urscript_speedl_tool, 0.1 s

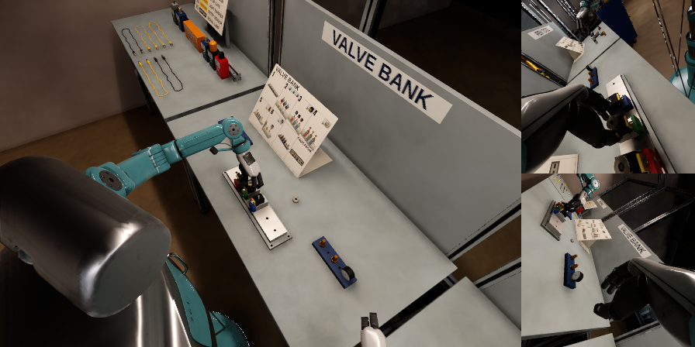R 275 804 120, 35 85 41, 1 -44 90, 30, tips 15 24 125, 24 69 125, 6 69 125. L -36 869 626, -1 100 1, -69 -1 73, 30, tips 15 -24 124, 24 -69 126, 6 -69 126. Base. Camera 977, 0 79 61, 100 0 0

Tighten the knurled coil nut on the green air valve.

speedl(in_tool([0.000, 0.000, 0.000, 0.00, 0.00, 0.00]), a=5) # right
rq_move(175) # right
set_thumb([0.000, 0.000, 0.000]) # right
set_index([0.000, 0.000, 0.000]) # right
set_middle([0.000, 0.000, 0.000]) # right
speedl(in_tool([-0.004, 0.000, 0.000, 0.02, -0.02, -2.02]), a=5) # left
rq_move(177) # left
set_thumb([0.000, 0.000, 0.000]) # left
set_index([0.000, 0.000, 0.000]) # left
set_middle([0.000, 0.000, 0.000]) # left
set_base([0.000, 0.000, 0.00])
